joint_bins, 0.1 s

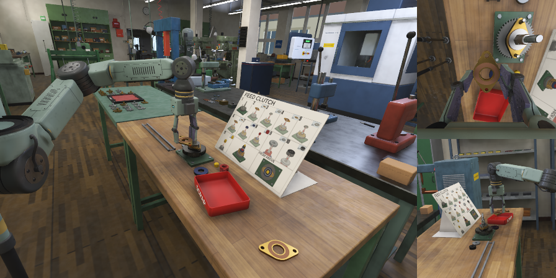R joints -66 114 79 99 65 96 -130, 696 102 996, 1 1 -100, 100 6 1, 55. Torso joints 618. Base. Camera 406 -575 1304, 46 80 -39, 87 -49 4

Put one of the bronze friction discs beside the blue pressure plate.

126 124 129 142 132 123 117 104 129 128 128 128
